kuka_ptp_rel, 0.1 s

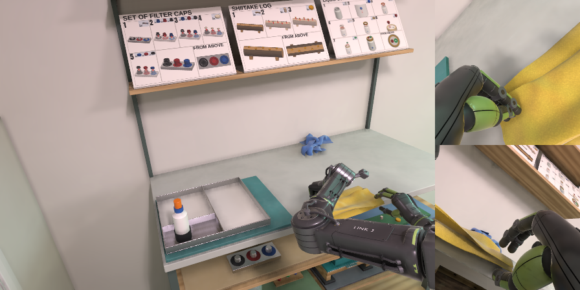R joints 37 34 -84 101 -62 -73 108, 532 -104 8, 88 1 -47, 47 1 88, 31, tips 15 24 124, 24 70 125, 6 70 125, -10 41 66, -21 39 60. L joints 68 29 -77 87 40 -68 57, 598 106 16, 1 0 -100, -100 7 -1, 0, tips 15 -50 124, 25 -48 125, 5 -48 124, -10 -43 56, -22 -42 51. Torso joints 406. Base. Camera -148 694 699, 88 -23 -41, -28 -95 -9

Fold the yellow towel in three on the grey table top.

R: PTP_REL {A1 0.17, A2 -0.13, A3 0.13, A4 -0.31, A5 0.14, A6 0.25, A7 0.06}
R: GRIP(31.2)
